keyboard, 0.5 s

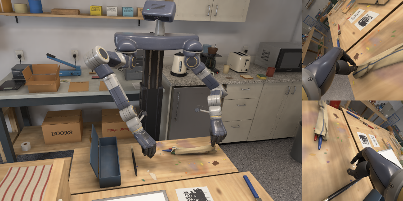R 18 718 846, 0 100 0, 84 0 -55, 8, tips 15 30 125, 15 63 125, 7 44 74, -10 40 66, -22 39 59. L 371 706 940, 0 100 0, -11 0 99, 0, tips 14 -39 125, 17 -52 126, 6 -45 63, -10 -43 56, -22 -42 51. Base. Camera 777, 2 44 90, 100 -5 0

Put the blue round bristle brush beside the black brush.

R> d23 r6 w34 e20 x1
